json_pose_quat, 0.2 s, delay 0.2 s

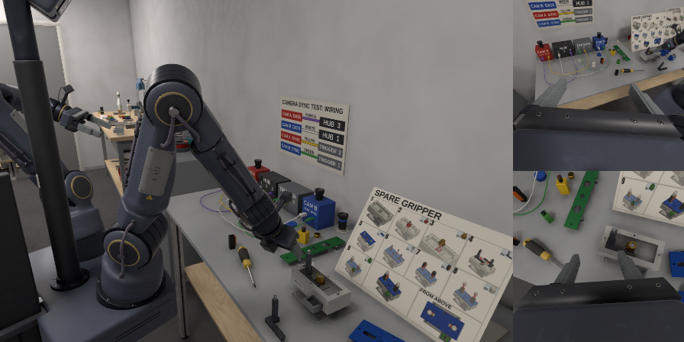R 401 -362 1017, 62 5 -78, 8 -100 0, 66. L 250 341 1284, 69 -58 -43, -66 -75 -5, 110. Base. Camera -253 -834 1497, 71 63 -30, 67 -75 0
{"right": {"position": [0.401, -0.362, 1.017], "rotation": [0.011, -0.943, -0.037, -0.330], "gripper": 0.066}, "left": {"position": [0.250, 0.341, 1.284], "rotation": [0.166, 0.788, -0.311, 0.505], "gripper": 0.110}, "base": [0.000, 0.000, 0.000]}

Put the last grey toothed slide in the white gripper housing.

{"right": {"position": [0.348, -0.330, 1.012], "rotation": [0.059, -0.932, -0.177, -0.309]}}
